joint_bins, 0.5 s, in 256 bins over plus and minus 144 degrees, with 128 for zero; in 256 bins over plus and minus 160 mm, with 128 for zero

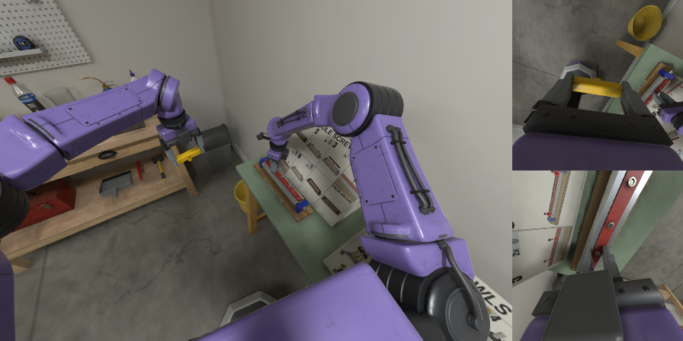R joints 121 14 8 77 -6 -54 158, 588 -290 93, 0 0 -100, -68 74 0, 22. L joints 116 9 66 64 89 103 36, 584 39 286, 0 1 -100, 36 -93 -1, 83. Torso joints 837. Base. Camera 124 -27 689, 61 -22 -76, -35 -94 0

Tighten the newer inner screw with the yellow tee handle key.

140 133 132 140 121 123 107 61 128 128 128 128 128 128 128 199 128 128 128 128
